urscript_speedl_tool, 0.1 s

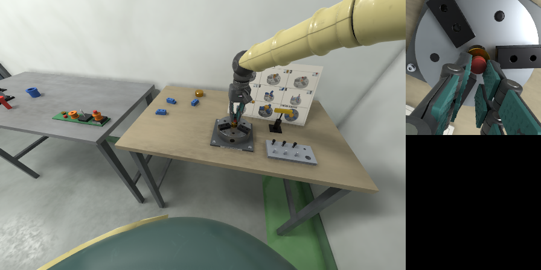R 151 414 564, 0 100 0, -100 0 1, 17. Base. Head 44 44. Camera 522, 0 69 72, 100 0 0

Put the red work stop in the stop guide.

speedl(in_tool([0.006, -0.001, 0.026, 0.00, 0.00, 0.00]), a=5)
rq_move(255)
set_base([0.000, 0.000, 0.00])
set_head([0.00, 0.00])
